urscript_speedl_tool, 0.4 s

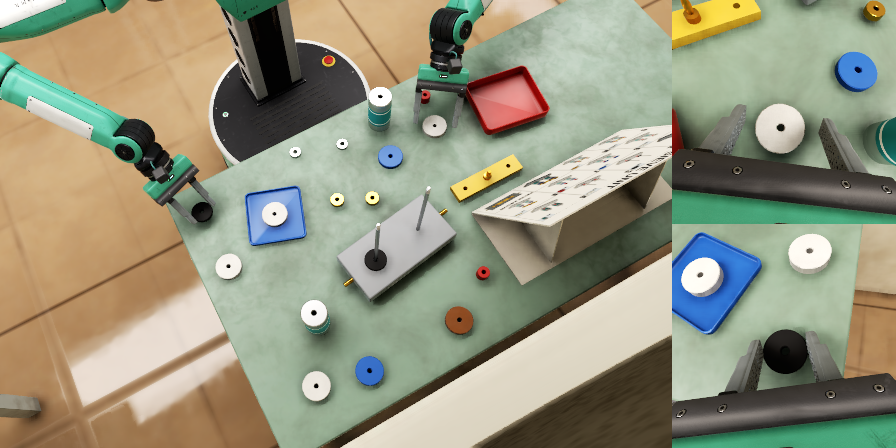R -356 1121 470, 51 74 -44, -66 0 -75, 47. L 183 1121 689, -11 74 -66, -99 0 16, 80. Base. Camera 1155, -4 93 36, 100 5 0

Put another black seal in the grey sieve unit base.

speedl(in_tool([0.120, -0.015, -0.099, 0.00, 0.00, 0.00]), a=5) # right
rq_move(169) # right
speedl(in_tool([0.000, 0.000, 0.000, 0.00, 0.00, 0.00]), a=5) # left
rq_move(70) # left
set_base([0.000, 0.000, 0.000])
